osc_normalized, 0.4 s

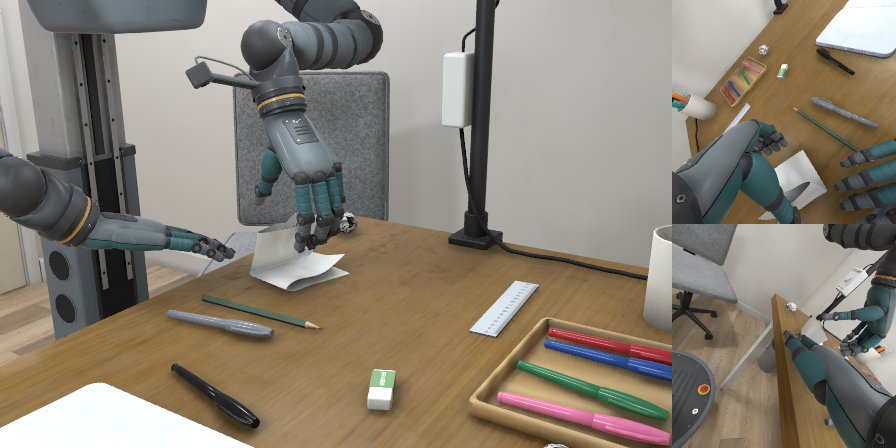R 217 -150 735, 8 21 -97, 34 91 23, 28, tips 55 104 74, 27 144 97, 4 150 106, -18 144 97, -40 123 85. L 349 -48 817, -21 2 -98, -93 29 21, 95, tips 8 26 116, 21 -84 126, 4 -84 125, -12 -85 122, -28 -87 110. Camera 869 -703 1085, -54 79 -30, 83 56 -2

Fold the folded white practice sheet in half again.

[0.022, -0.056, -0.007, 0.000, 0.000, 0.000, 0.41, 0.000, 0.000, 0.000, 0.000, 0.000, 0.000, 0.000, 0.000, 0.000, 0.000, 0.000, 0.000, 0.000, 0.000, 0.000, -0.032, -0.033, -0.050, -0.011, -0.015, 0.034, -0.98, 0.000, 0.000, 0.000, 0.000, 0.000, 0.000, 0.000, 0.000, 0.000, 0.000, 0.000, 0.000, 0.000, 0.000, 0.000]
